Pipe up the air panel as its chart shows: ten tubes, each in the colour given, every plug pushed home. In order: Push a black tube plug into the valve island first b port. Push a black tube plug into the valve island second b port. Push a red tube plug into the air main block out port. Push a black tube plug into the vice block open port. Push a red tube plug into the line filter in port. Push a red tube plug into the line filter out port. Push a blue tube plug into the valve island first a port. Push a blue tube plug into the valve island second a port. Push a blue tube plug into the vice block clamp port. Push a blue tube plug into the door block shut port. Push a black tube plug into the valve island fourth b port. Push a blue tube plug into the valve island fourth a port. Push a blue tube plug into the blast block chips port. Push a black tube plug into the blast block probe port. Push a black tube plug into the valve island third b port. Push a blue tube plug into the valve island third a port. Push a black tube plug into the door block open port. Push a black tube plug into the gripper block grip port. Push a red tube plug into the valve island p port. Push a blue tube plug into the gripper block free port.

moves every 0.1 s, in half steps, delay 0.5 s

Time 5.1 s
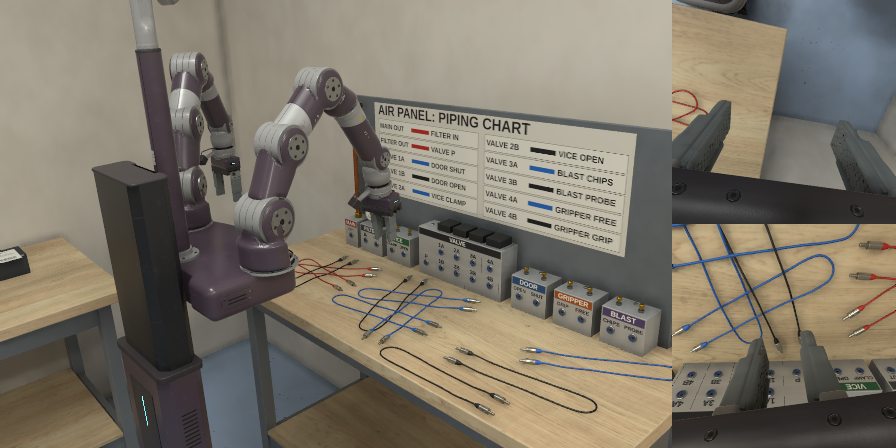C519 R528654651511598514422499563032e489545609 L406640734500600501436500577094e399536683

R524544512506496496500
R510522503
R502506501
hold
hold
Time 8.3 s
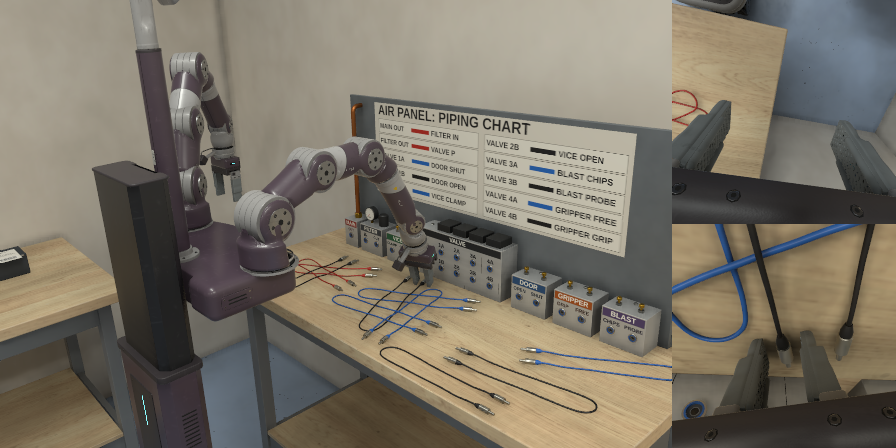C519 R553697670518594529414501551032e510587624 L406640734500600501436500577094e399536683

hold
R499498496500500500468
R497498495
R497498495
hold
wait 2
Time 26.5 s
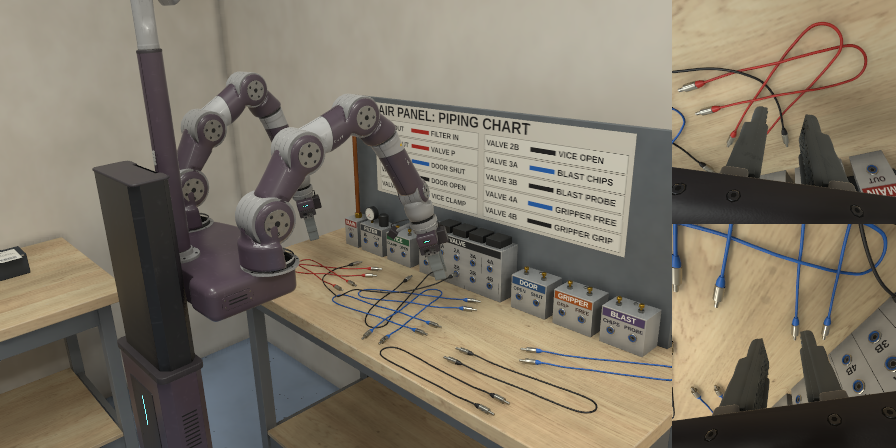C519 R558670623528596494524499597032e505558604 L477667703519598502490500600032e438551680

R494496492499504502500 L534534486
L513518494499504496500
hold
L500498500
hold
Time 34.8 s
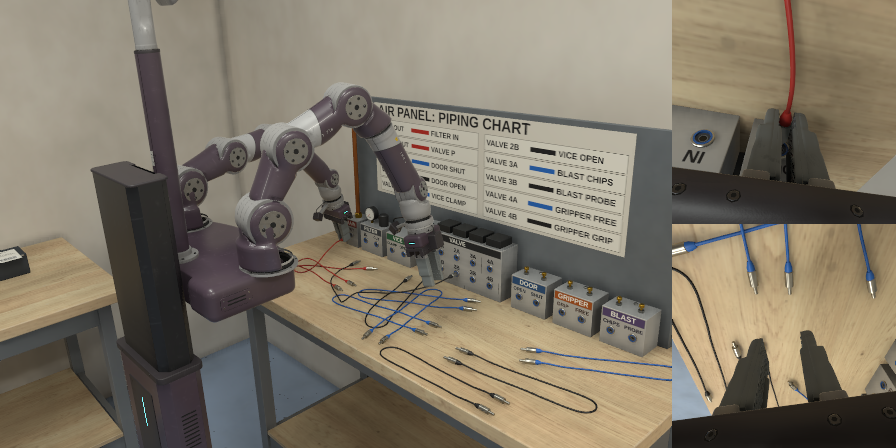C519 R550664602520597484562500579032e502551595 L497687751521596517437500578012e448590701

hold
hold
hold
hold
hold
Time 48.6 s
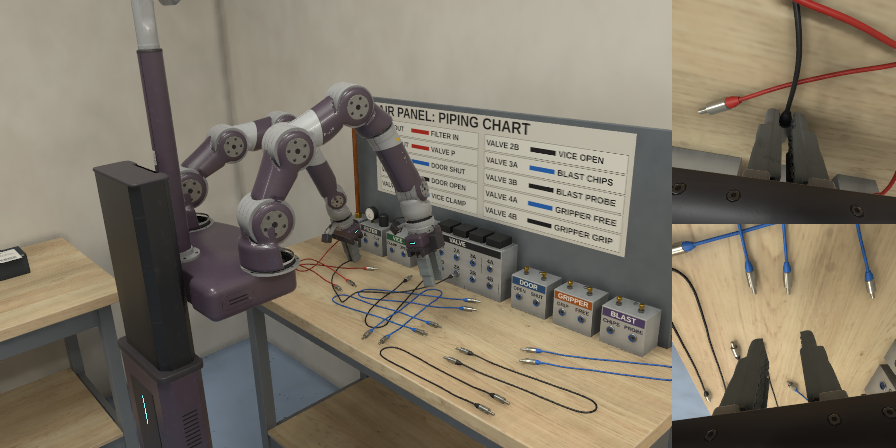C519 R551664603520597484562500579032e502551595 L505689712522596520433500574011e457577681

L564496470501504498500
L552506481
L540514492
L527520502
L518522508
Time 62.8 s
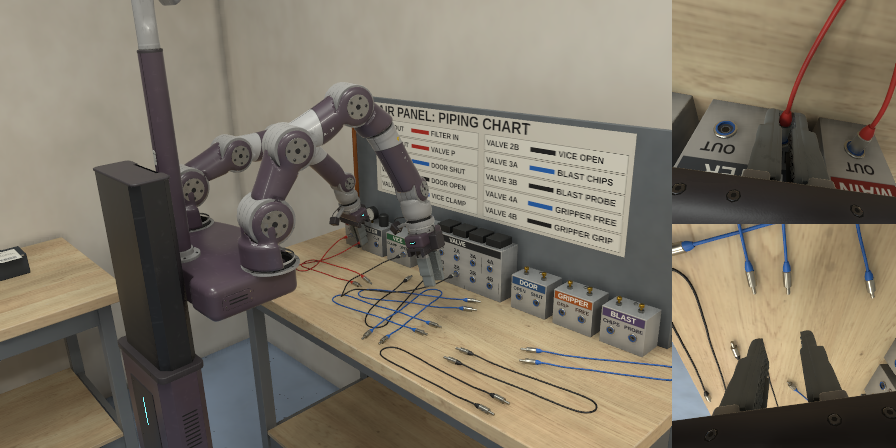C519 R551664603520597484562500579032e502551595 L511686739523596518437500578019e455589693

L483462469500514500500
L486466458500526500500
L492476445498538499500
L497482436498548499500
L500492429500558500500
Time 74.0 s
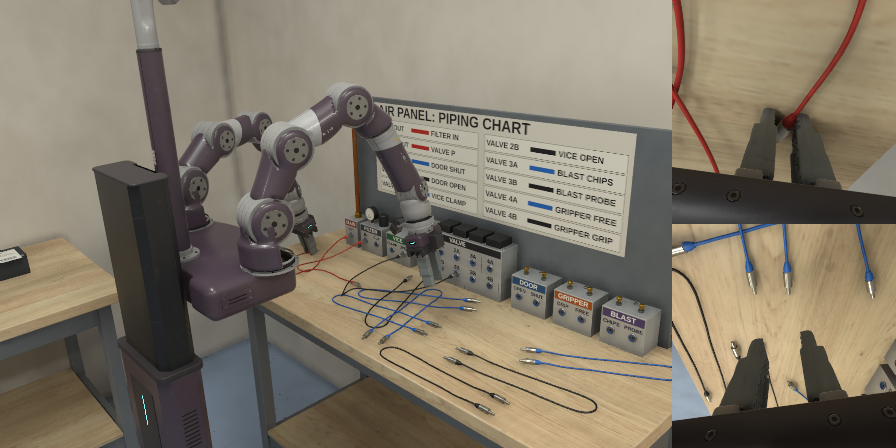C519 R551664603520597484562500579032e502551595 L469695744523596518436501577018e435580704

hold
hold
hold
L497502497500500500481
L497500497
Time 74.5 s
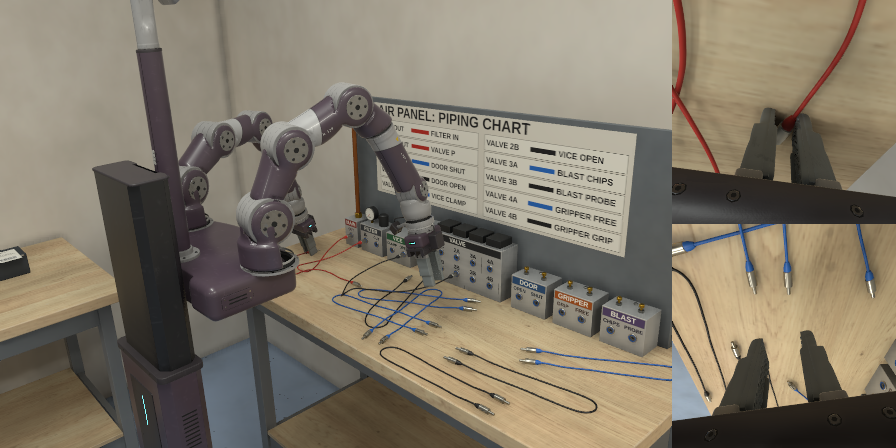C519 R551664603520597484562500579032e502551595 L468695744522596518437500577019e435580704

hold
hold
hold
hold
L501480498
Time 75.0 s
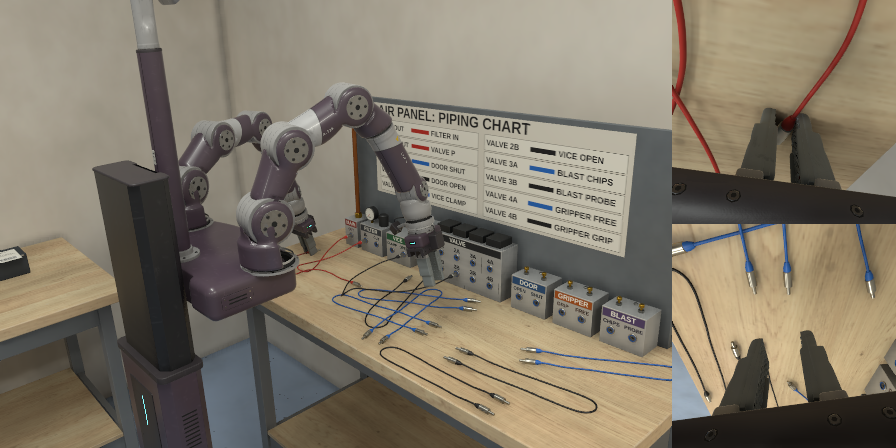C519 R551664603520597484562500579032e502551595 L468695743523596519437500577012e435580704

L506462496
L516454488499500502500
L530460480497500503500
L545470472497500503500
L559478466496500505500
L577484456494500506500
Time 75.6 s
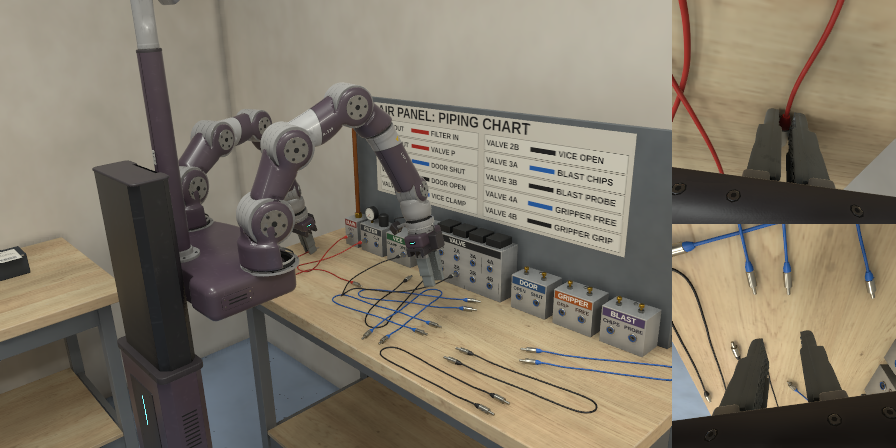C519 R551664603520597484562500579032e502551595 L469692743523596519436500577012e435579704

L592486448494500506500
L598490443494502506500
L593494446494500506500
L581502457494500504500
L566508471497500503500
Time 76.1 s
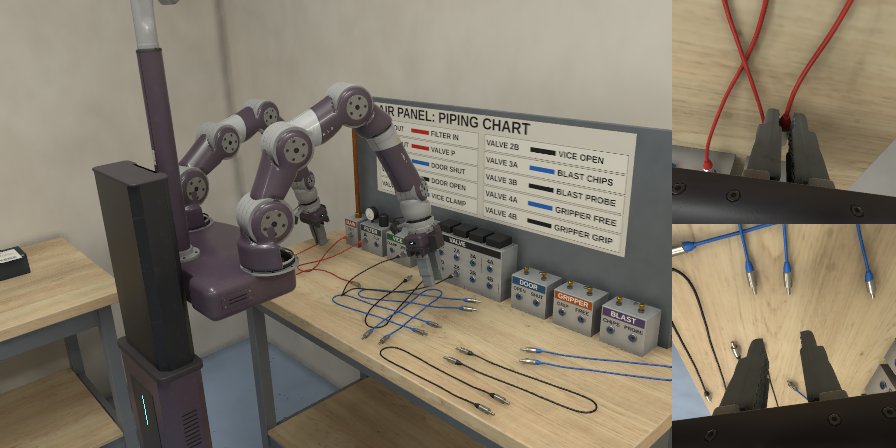C519 R551664603520597484562500579032e502551595 L480684737519597516437499577012e441571699

L554518484497500501500
L544524493
L530526503
L518522508
L506514506
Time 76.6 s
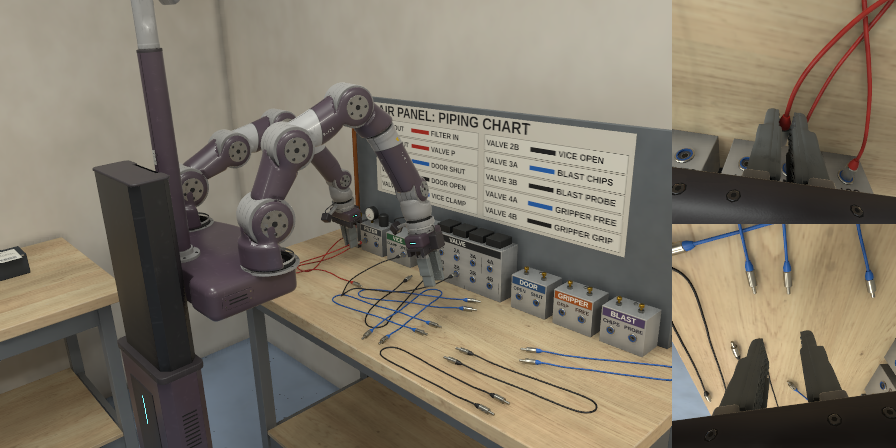C519 R551664603520597484562500579032e502551595 L504683724512599511437499578012e455578689

hold
L498498499
hold
L498498499
hold
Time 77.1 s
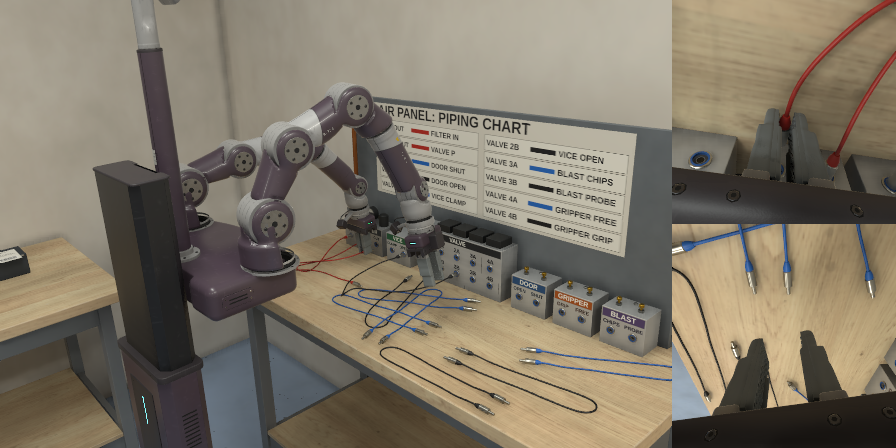C519 R551664603520597484562500579032e502551595 L513689723511599510437500577012e460590687

L489492490
L474482475497500501500
L465474457497500503500
L466472443494500506500
L471478434493500510500
L477488434490500511500
L479502434490500511500
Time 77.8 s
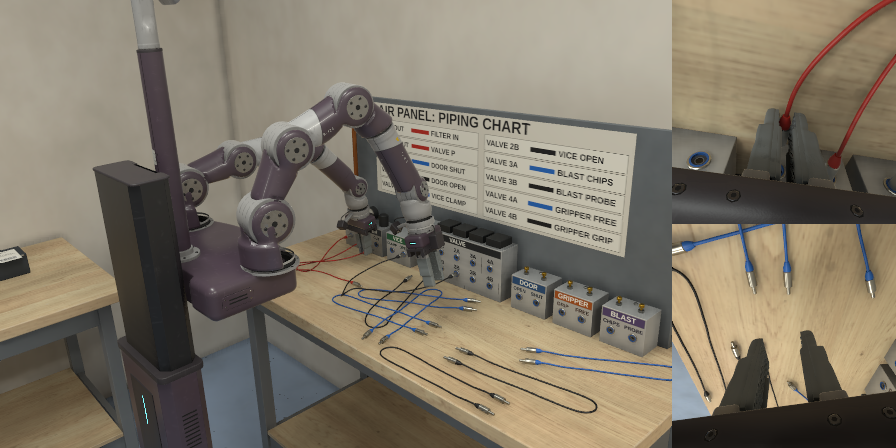C519 R551665603519597484562500579032e502551595 L513689723512599510437500577012e460590687

L480514433490500511500
L482526439493500508500
L484534451494500504500
L488536467497500503500
L493534483
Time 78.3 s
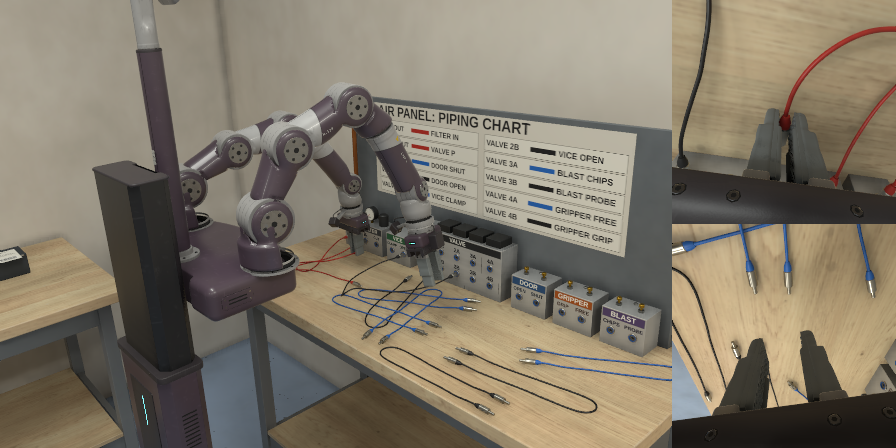C519 R551664602520597484562500579032e502551595 L506684709507600506437500578012e459578681

L496524494
L496512499
hold
hold
hold
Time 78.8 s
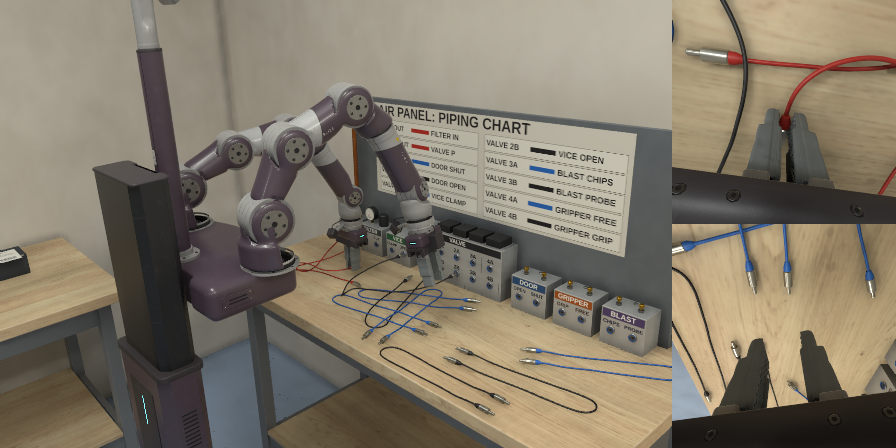C519 R551664602520597484562500579032e502551595 L502691695500600500437500578012e463580676

L500498500500500500500
hold
hold
hold
L496498501500500500510
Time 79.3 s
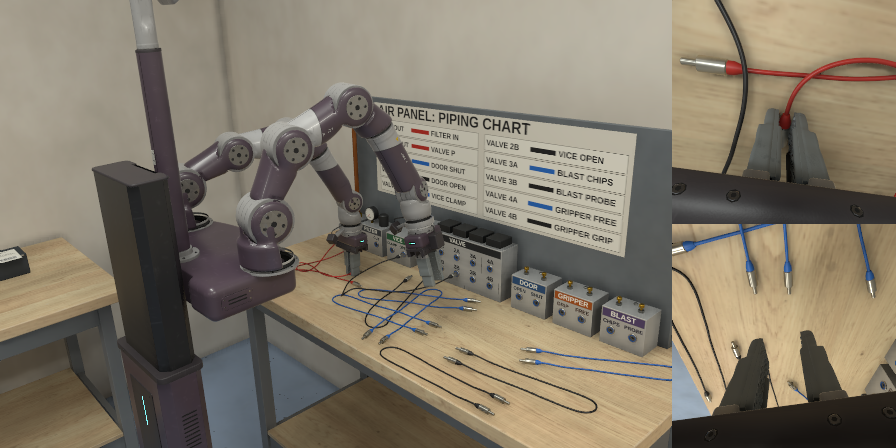C519 R551664602520597484562500579032e502551595 L502694694500600500437500578012e463582676

L496498501500500500507
L498498499501500498500
L499502502507500490500
L502506507520500477500
L504504508524500470500
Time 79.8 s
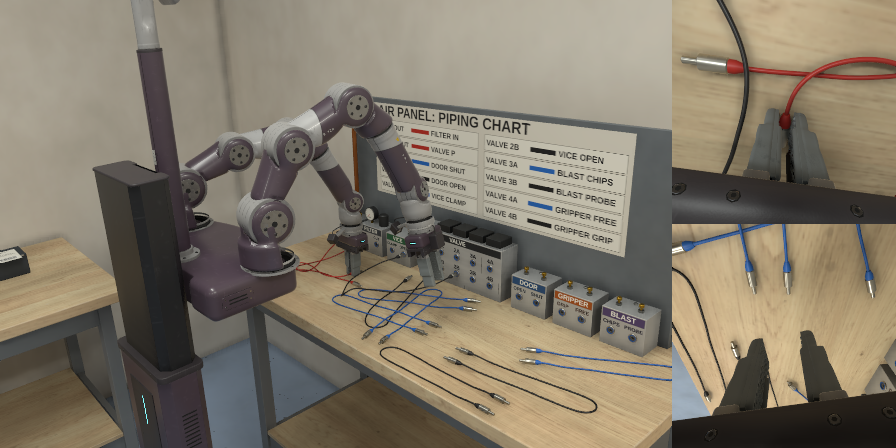C519 R551665603520597484562500579032e502551595 L502694694500600500437500578012e463582676

L503500503522500471500
L503502499515500480500
hold
hold
hold
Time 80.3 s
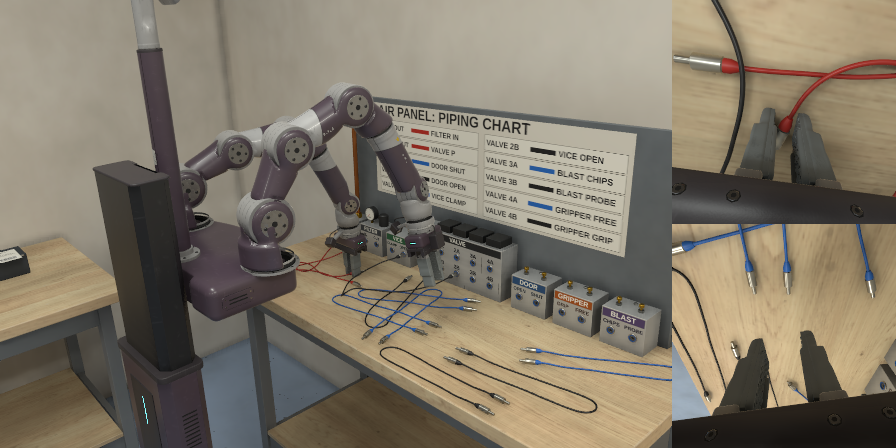C519 R551665603519597484562500579032e502551595 L502695695508599507437499577019e463580675

hold
hold
L503502503
L507500504
L507498504
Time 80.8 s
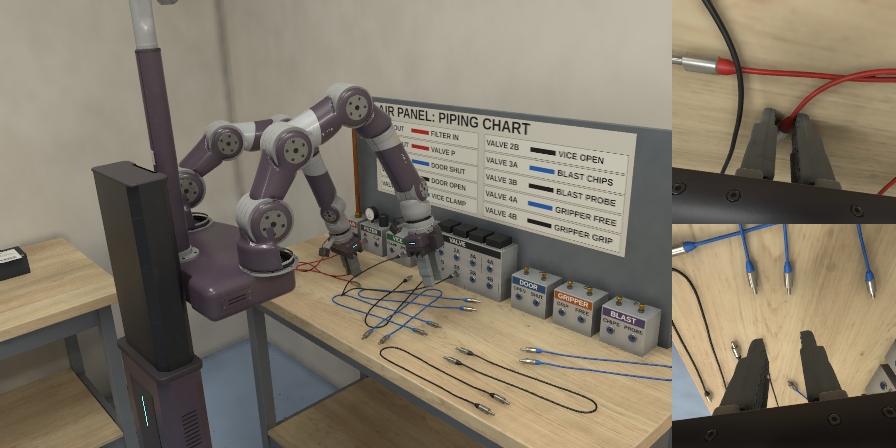C519 R551665603520597484562500579032e502551595 L503695695522596518437500577018e460579672

hold
hold
hold
hold
hold
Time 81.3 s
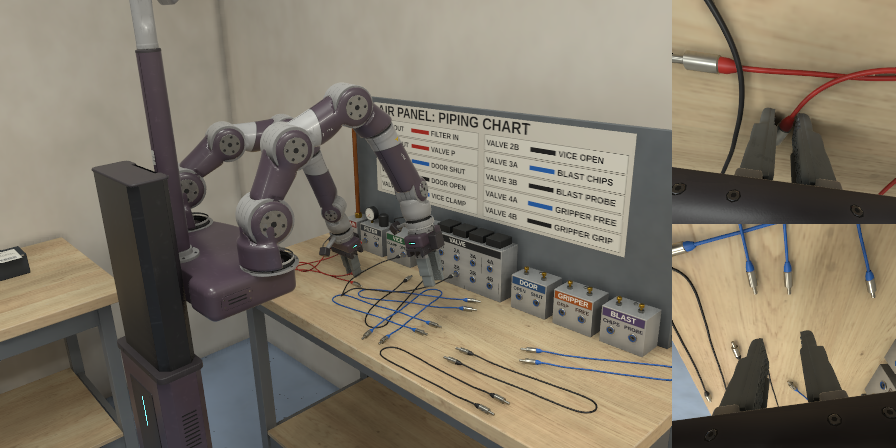C519 R551664603520597484562500579032e502551595 L504695696522596518437500577019e460579672

hold
hold
hold
hold
L499500502500502500481
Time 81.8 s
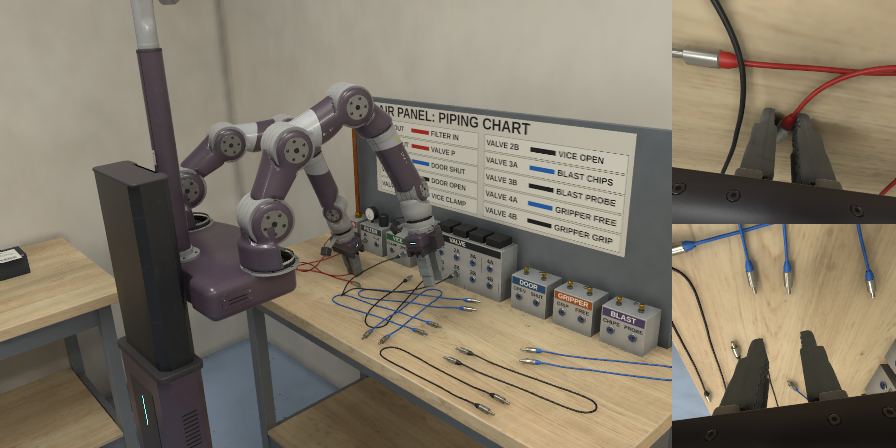C519 R551664603520597484562500579032e502551595 L504695696522596518437500577019e461579672

hold
L499500502
hold
hold
hold
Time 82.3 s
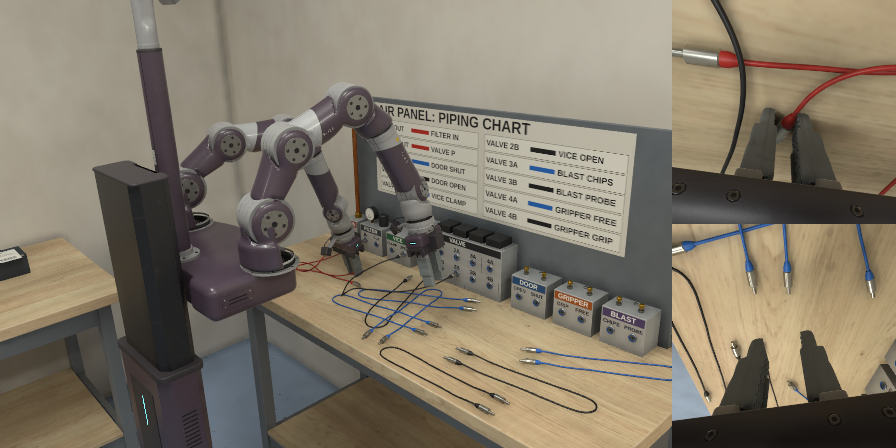C519 R551664603520597484562500579032e502551595 L504695696522596518437500577019e460579672

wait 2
L497474501
L499450508
L503444522498498499500
L505456537497498501500
L511466564497500503500
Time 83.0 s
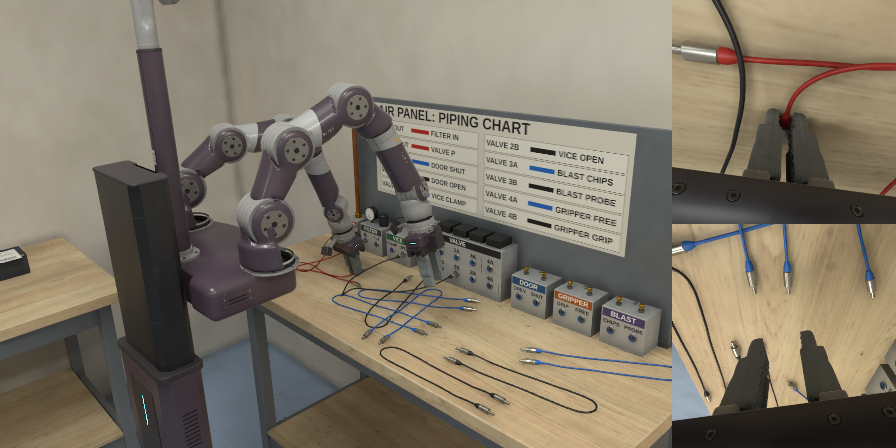C519 R551664603520597484562500579032e502551595 L505695696522596518437500578012e461579673

L517474583496500505500
L519486579496500505500
L518496567
L518506554500500500500
L518516542
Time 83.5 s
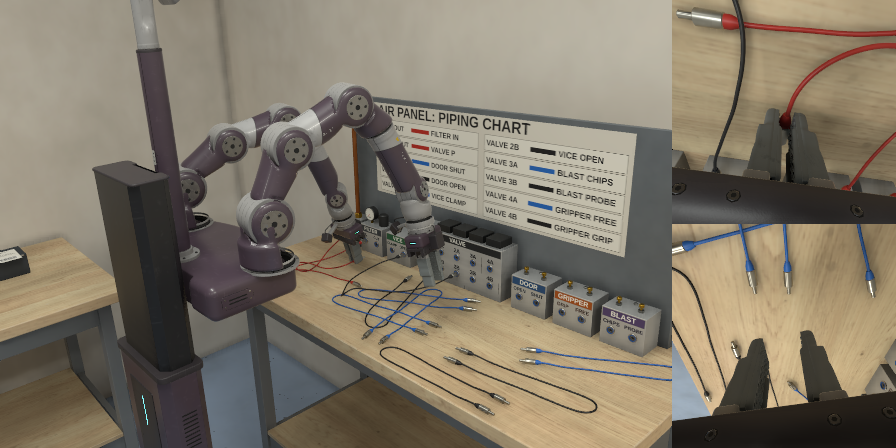C519 R551664602520597484562500579032e502551595 L505685701521596517437500577011e459571675

L517524531
L515524519
L510514509
hold
hold
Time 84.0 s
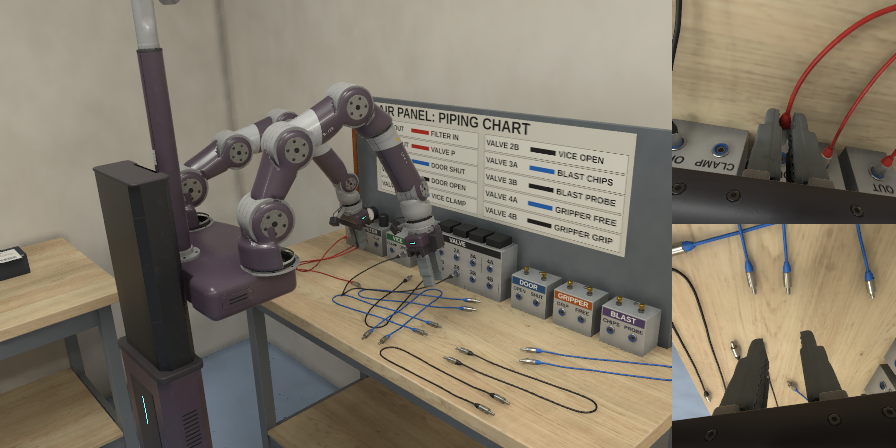C519 R551664603520597484562500579032e502551595 L510683720518597514437501578011e458578685

hold
hold
L501496503
L506492506
L508492507502500501500
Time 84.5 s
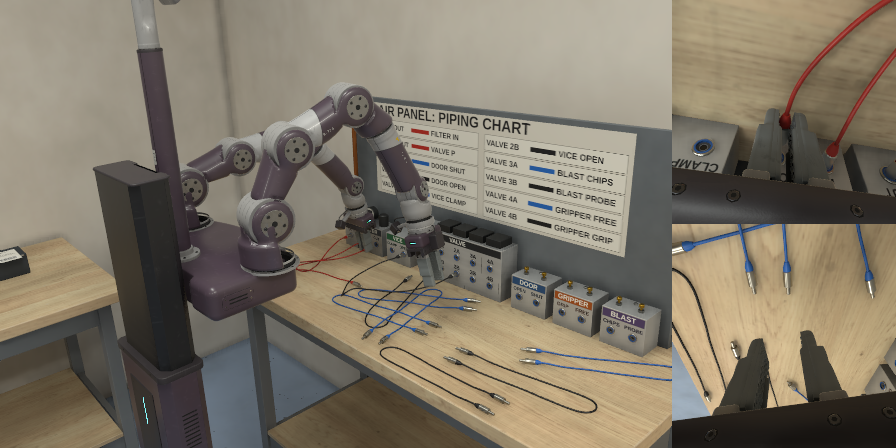C519 R551664603520597484562500579032e502551595 L514687725518597514437500578011e459586687

L508494507
L505498504
L503498503
hold
hold
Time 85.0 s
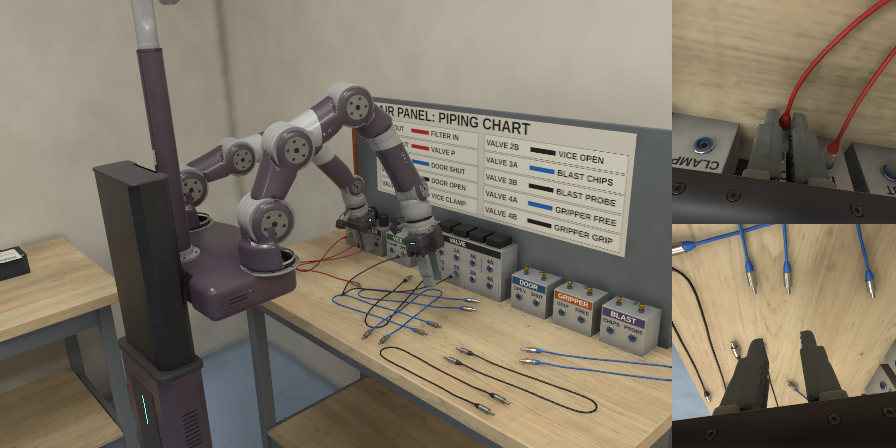C519 R551664603520597484562500579032e502551595 L515687725518597514437500578011e459587687

hold
hold
L503498503
L504498506
hold
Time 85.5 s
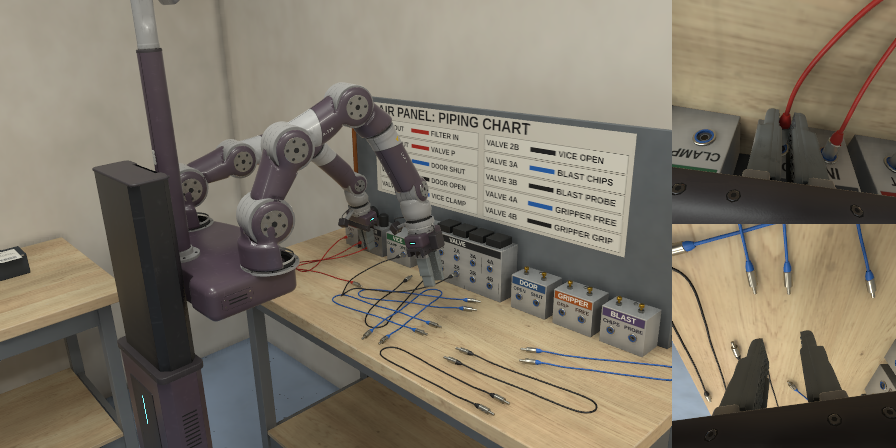C519 R551664603520597484562500579032e502551595 L516686726518597515437499578011e460588687

L503498503
hold
hold
hold
L504498506501500498500
L511498510501500496500
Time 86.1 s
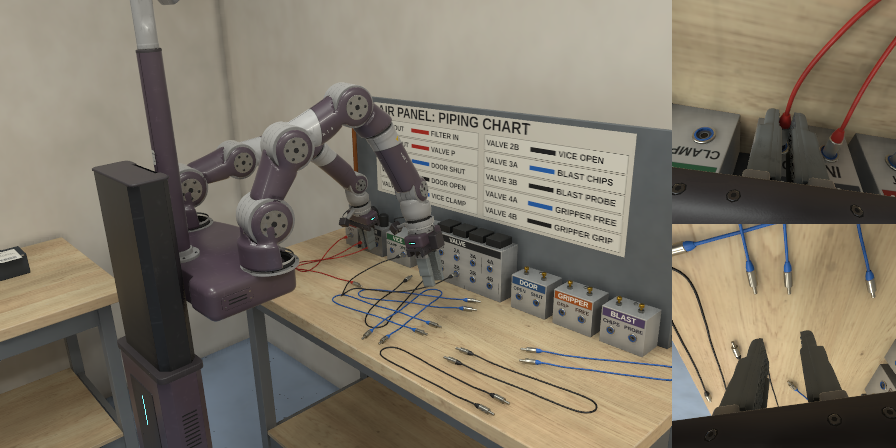C519 R551664602520597484562500579032e502551595 L517686727517597515437500578011e460589688

L517498514
L520498517504500495500
hold
hold
L506498506503500497500
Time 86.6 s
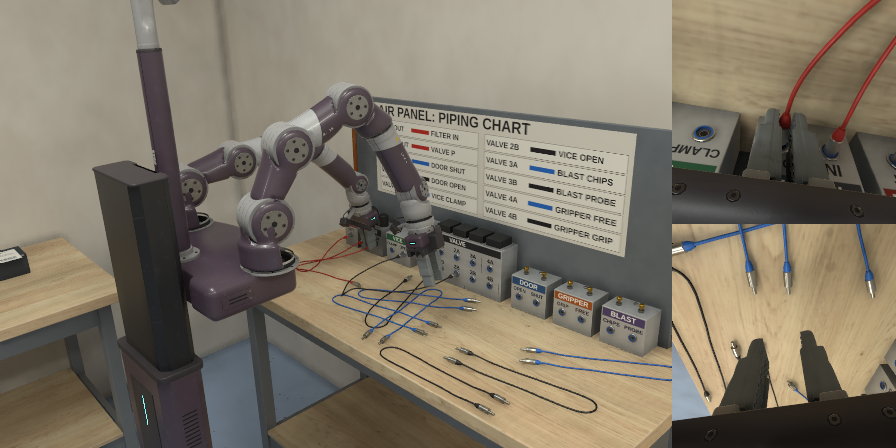C519 R551664603520597484562500579032e502551595 L517686727517597515437500578011e460590688

L501498503503500499500
L496498499
L493498496500500500500
L493498496
hold
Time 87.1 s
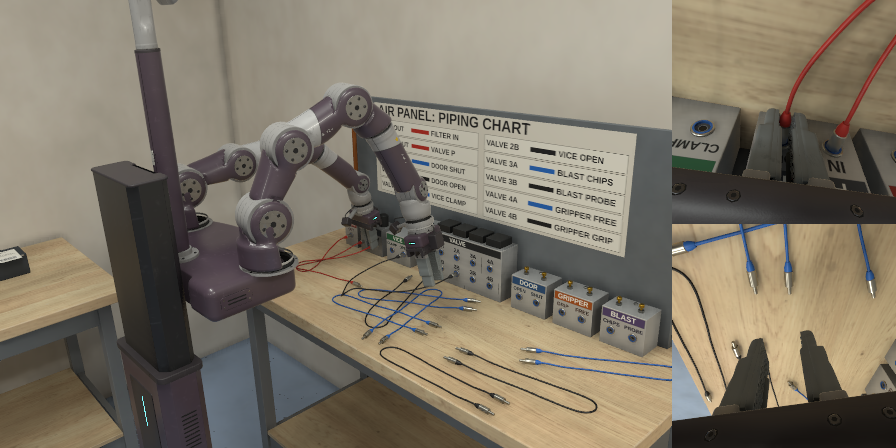C519 R550664602520597484562500579032e502551595 L519686728518597515437500578011e460593688

hold
R512508521500496500500 L493498496500500500520
R533518548500492500500 L491496495
R553530576499484497500 L482478490
R566538595499478496500 L476458490
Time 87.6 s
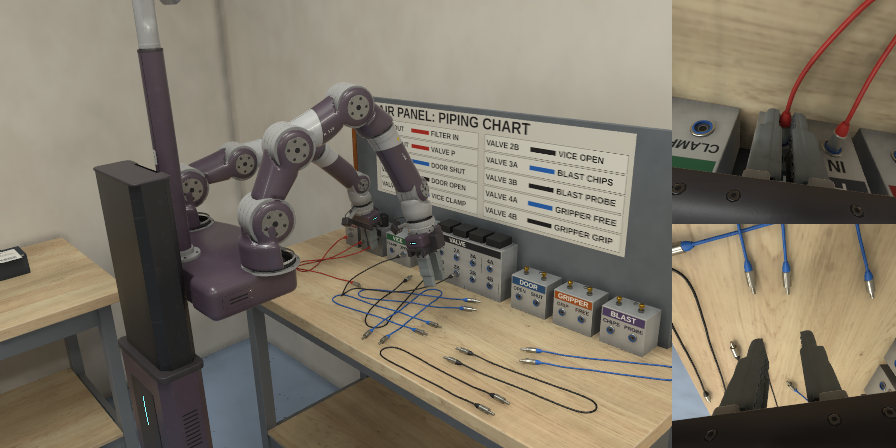C519 R551665603519597484562500579032e502551595 L519686728518597515437500577011e460591688

R573542605499472496500 L463452497
R572540603499472496500 L453454504
R562540589501476496500 L441458515
R548538572501482496500 L432462522500500500500
R531536548501488496500 L418464534
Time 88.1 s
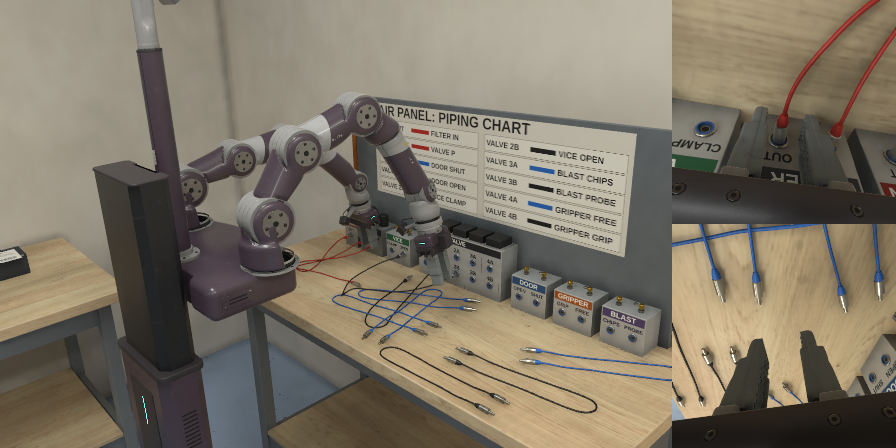C519 R559670614521597485555501583032e506557600 L517683727518597515437500577031e460588687

R516532528501492496500 L406464545501500498500
R507518511 L397466551
R501504503 L398466549
L418474539
R498498499503500499500 L445482527
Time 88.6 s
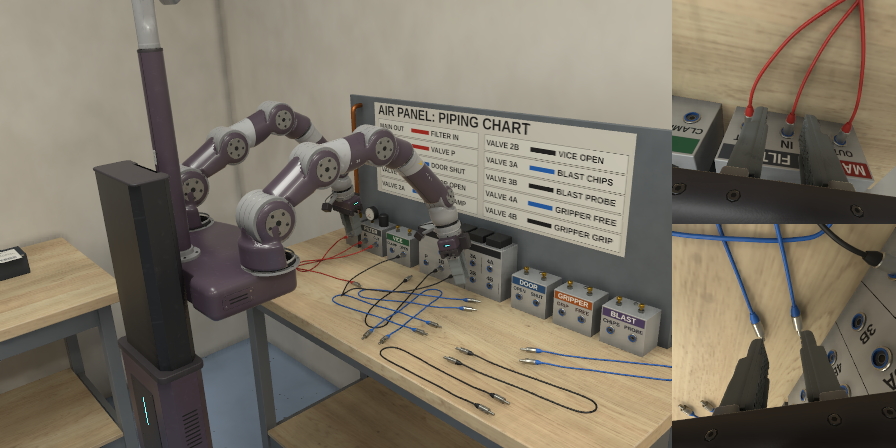C519 R575681637525596488538502592032e515578613 L503673730519597516437500578031e452572689

L472490514
hold
hold
hold
hold
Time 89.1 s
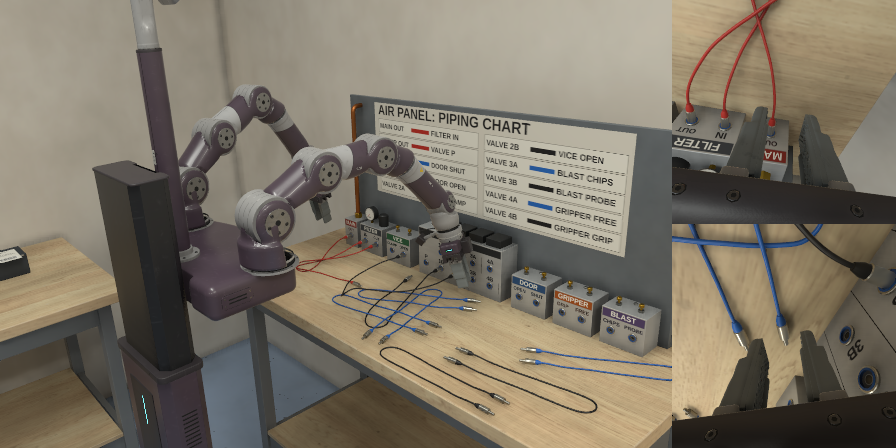C519 R577684639526596489536501593032e516584615 L479665742520597516437500578031e437560695

hold
R499498497
L499498497
hold
L497498497501500498500
hold
